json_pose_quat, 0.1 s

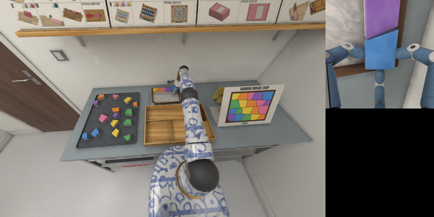R 781 -26 37, 27 11 -96, 86 -47 19, 43, tips 0 -33 134, 28 18 133, -20 11 129. Base. Camera 15 146 744, 61 -4 -79, -6 -100 0
{"arm": {"position": [0.781, -0.026, 0.037], "rotation": [0.024, 0.846, 0.514, 0.143], "gripper": 0.043, "thumb": [0.000, -0.033, 0.134], "index": [0.028, 0.018, 0.133], "middle": [-0.020, 0.011, 0.129]}, "base": [0.000, 0.000, 0.000]}

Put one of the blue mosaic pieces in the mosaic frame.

{"arm": {"position": [0.781, -0.026, 0.038], "gripper": 0.044, "thumb": [0.000, -0.034, 0.135], "index": [0.029, 0.019, 0.135], "middle": [-0.021, 0.012, 0.129]}}
